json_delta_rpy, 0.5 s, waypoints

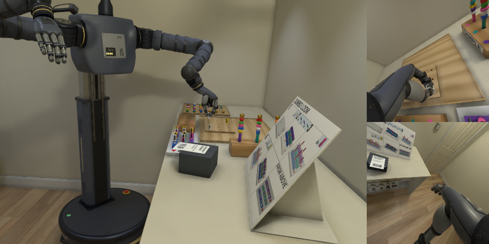R 415 -400 351, 0 0 -100, 98 -18 0, 96, tips 15 -30 113, 21 123 113, 4 124 114, -13 124 110, -29 118 91. L 507 271 107, 1 1 -100, -53 -85 -1, 3, tips 15 -38 124, 24 -55 126, 7 -58 125, -10 -41 59, -21 -41 53. Base. Camera 1311 -761 410, -66 70 -26, 72 69 4

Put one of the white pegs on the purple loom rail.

{"right": {"position": {"x": -0.1, "y": -0.2, "z": -0.1}, "thumb": {"thumb_x": -0.1, "thumb_y": -0.3, "thumb_z": -0.2}, "index": {"index_x": 0.0, "index_y": 0.5, "index_z": -0.5}, "middle": {"middle_x": 0.0, "middle_y": -0.5, "middle_z": -0.2}, "ring": {"ring_x": 0.1, "ring_y": -0.2, "ring_z": 0.5}, "little": {"little_x": -0.3, "little_y": 1.2, "little_z": -1.3}}, "left": {"position": {"x": 28.8, "y": -125.2, "z": -0.2}, "rotation": {"roll": -0.2, "pitch": -0.3, "yaw": -10.8}, "grip": 0.00, "thumb": {"thumb_x": 0.7, "thumb_y": -5.9, "thumb_z": -2.0}, "index": {"index_x": -0.7, "index_y": 2.5, "index_z": -1.4}, "middle": {"middle_x": -0.2, "middle_y": 3.4, "middle_z": -1.8}, "ring": {"ring_x": -0.1, "ring_y": -0.1, "ring_z": -0.1}, "little": {"little_x": 0.3, "little_y": 0.0, "little_z": -0.1}}}
